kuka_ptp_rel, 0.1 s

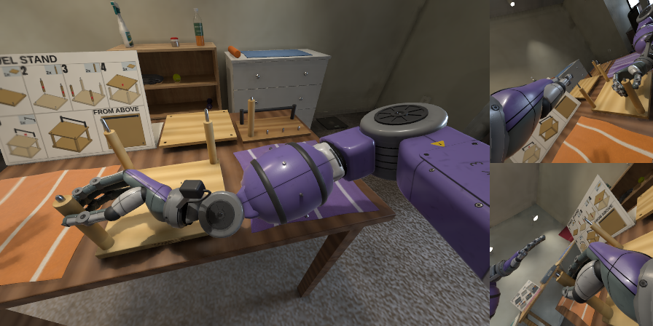R joints 126 24 -111 118 -49 -32 -145, 436 198 124, -31 95 -1, 95 31 7, 16, tips 15 29 124, 21 60 125, 4 59 125, -12 59 121. L joints 5 79 65 106 119 -70 -29, 466 379 204, 29 -24 -93, -71 59 -38, 29, tips 56 -104 74, 27 -143 97, 5 -153 102, -17 -145 98. Torso joints 209. Base. Head -12 40. Camera 227 -18 348, 75 -16 -64, -21 -98 0

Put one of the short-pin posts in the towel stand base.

R: PTP_REL {A1 0.17, A2 0.00, A3 0.02, A4 0.06, A5 0.20, A6 0.00, A7 -0.03}
R: GRIP(1.1)
R: SET_thumb({thumb_x -0.7, thumb_y -9.3, thumb_z 4.1})
R: SET_index({index_x 1.1, index_y 6.2, index_z 2.8})
R: SET_middle({middle_x 0.1, middle_y 3.3, middle_z 1.7})
R: SET_ring({ring_x -0.2, ring_y 1.2, ring_z -0.2})
L: GRIP(29.3)
